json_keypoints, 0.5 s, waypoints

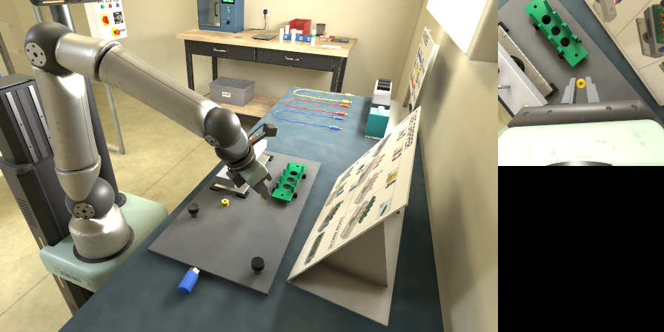R 476 133 75, 29 39 -87, 81 -58 0, 17. Camera 662 -438 529, -31 78 -54, 92 38 2
{"arm": {"points": [441.1, 86.0, 179.6, 460.6, 143.9, 74.7, 490.6, 122.4, 74.9]}}

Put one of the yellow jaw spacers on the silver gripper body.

{"arm": {"points": [379.2, 234.9, 238.5, 390.6, 294.5, 133.8, 418.5, 281.3, 133.9]}}
